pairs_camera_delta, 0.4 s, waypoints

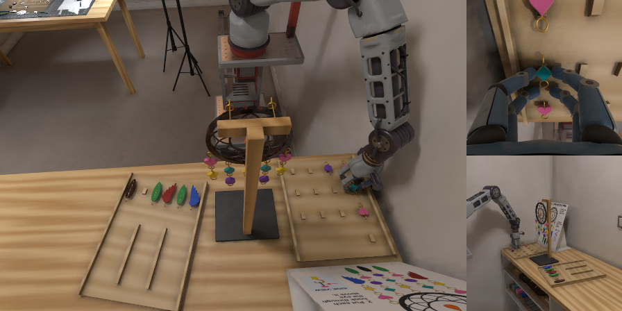R 411 94 801, 3 56 83, -100 7 -2, 22, tips 18 -20 146, 18 19 146, -18 16 145, -18 -15 145. Base. Camera 1551, -2 -56 -83

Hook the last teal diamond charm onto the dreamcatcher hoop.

position x=+1 y=-5 z=-8 grip=-15 thumb thumb_x=+0 thumb_y=+4 thumb_z=-1 index index_x=+0 index_y=-6 index_z=-2 middle middle_x=+0 middle_y=+0 middle_z=+0 ring ring_x=+0 ring_y=+0 ring_z=+0 | base forward=+0 left=+0 turn_left=+0.0
